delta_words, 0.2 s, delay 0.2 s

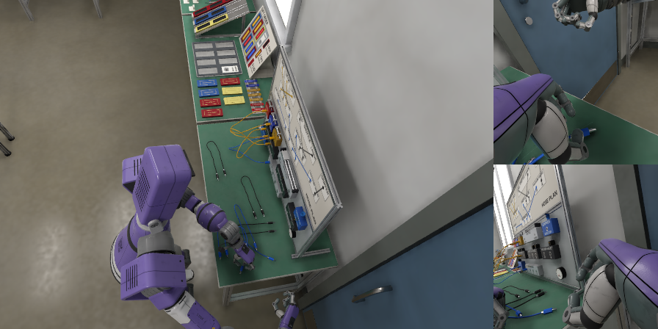R 268 1455 237, -26 50 82, 72 -47 51, 12, tips 18 28 106, 18 66 108, 6 43 74, -10 40 66. L 109 1541 374, -10 95 -29, -92 3 39, 12, tips 17 -28 107, 18 -66 108, 7 -44 74, -10 -41 66. Base. Camera 1576, 7 85 52, 100 -8 0

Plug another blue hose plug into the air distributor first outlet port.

R down 1 open 1t500500500m500500499r500500499 L right 2 down 24 away 4 tipaway 10 ccw 2 tipright 4 open 1t500499500i500500500m500500499r500500500
